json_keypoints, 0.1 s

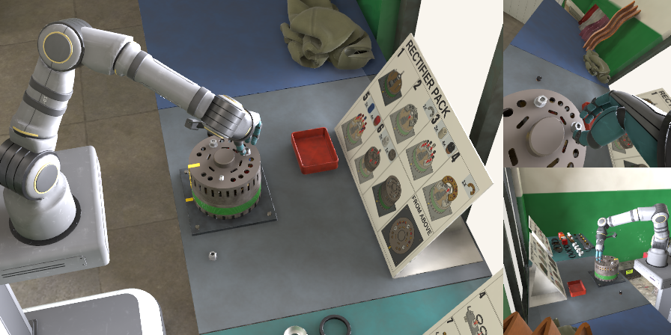R 497 7 143, 0 0 -100, 63 77 0, 21, tips 13 22 104, 20 56 105, 6 57 105. Base. Camera 315 -1001 1279, 12 64 -76, 98 -21 -2
{"arm": {"points": [496.9, 7.3, 263.5, 483.6, -8.6, 143.5, 509.8, 23.4, 143.5], "thumb": [12.8, 22.3, 104.1], "index": [19.7, 55.9, 105.0], "middle": [5.6, 56.6, 104.8]}, "base": [0.0, 0.0, 0.000]}

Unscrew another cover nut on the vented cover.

{"arm": {"points": [496.4, 6.7, 263.4, 477.1, -0.6, 143.4, 515.4, 14.2, 143.4], "thumb": [13.0, 22.4, 104.0], "index": [19.6, 55.8, 105.0]}}
